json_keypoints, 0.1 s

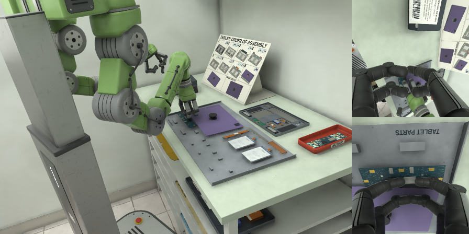R 410 -98 17, 6 -3 -100, 43 91 0, 15, tips 18 -16 132, 18 15 131, -18 5 129, -18 -5 129. L 470 132 179, 35 -34 -87, 75 -45 48, 0, tips 0 0 147, 18 -11 108, -18 -11 108, -18 11 109. Base. Camera -306 -848 540, 58 68 -45, 72 -68 -12
{"right": {"points": [402.8, -94.2, 136.4, 402.3, -114.0, 16.8, 417.4, -81.9, 16.7], "thumb": [17.9, -16.0, 131.9], "index": [18.4, 15.4, 131.3], "middle": [-18.4, 5.3, 128.9], "ring": [-18.4, -4.9, 129.0]}, "left": {"points": [428.9, 173.2, 283.4, 478.0, 127.4, 183.4, 462.9, 136.5, 173.8], "thumb": [-0.1, -0.3, 147.1], "index": [18.4, -11.1, 108.5], "middle": [-18.4, -11.0, 108.2], "ring": [-18.4, 11.0, 108.6]}, "base": [0.0, 0.0, 0.000]}

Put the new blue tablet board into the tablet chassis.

{"right": {"points": [402.8, -94.5, 149.9, 405.6, -107.5, 30.2, 414.3, -88.9, 30.1], "thumb": [18.2, -0.3, 121.2], "index": [18.4, -7.6, 116.2], "middle": [-18.4, -11.2, 117.3], "ring": [-18.4, 11.8, 117.5]}, "left": {"points": [428.8, 173.2, 283.5, 477.8, 127.4, 183.5, 462.8, 136.5, 173.9], "thumb": [-0.2, -0.3, 147.1], "index": [18.4, -11.5, 108.4], "middle": [-18.4, -10.8, 107.9], "ring": [-18.4, 11.1, 108.8]}, "base": [0.1, 0.0, 0.000]}
